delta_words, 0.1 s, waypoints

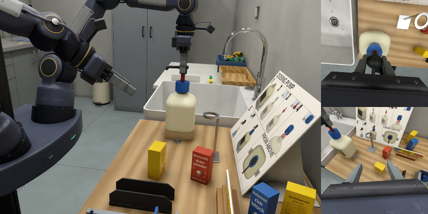R -82 185 665, 75 61 26, 32 0 -95, 66. L 90 192 958, 0 100 0, -18 0 -98, 37. Base. Camera 454, 1 34 94, 100 -3 0

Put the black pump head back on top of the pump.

R right 0 L right 0 tipaway 0 open 29 B500500500
